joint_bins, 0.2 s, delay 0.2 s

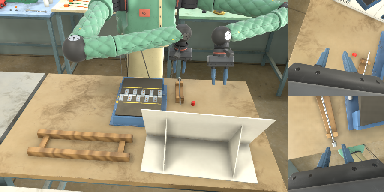R joints 85 22 -90 125 85 -91 116, 517 91 81, -1 0 -100, -22 -98 0, 34. L joints 87 59 -88 126 65 -77 62, 713 229 124, 45 -7 -89, -13 -99 1, 41. Torso joints 627. Base. Camera 1725 -255 839, -80 11 -60, 13 99 0

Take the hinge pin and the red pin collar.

129 127 127 128 127 127 129 83 128 128 128 128 128 128 128 85 128 128 128 128
